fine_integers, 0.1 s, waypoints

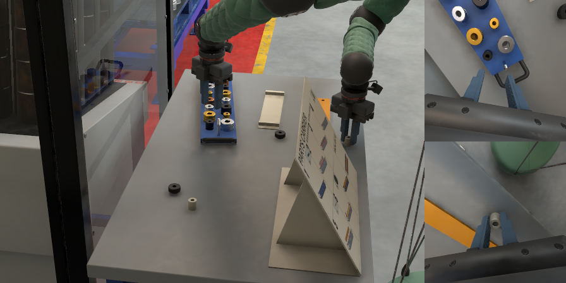R 390 30 20, 0 0 -100, -80 61 0, 19. L 772 54 119, 0 0 -100, -80 61 0, 39. Base. Camera 564 1797 939, 10 -87 -47, -99 -12 1
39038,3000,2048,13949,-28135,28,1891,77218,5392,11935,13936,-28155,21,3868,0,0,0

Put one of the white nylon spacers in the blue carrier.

39006,2982,2641,13925,-28100,-22,1173,77280,8848,11930,13975,-28138,21,3868,-2,1,-1
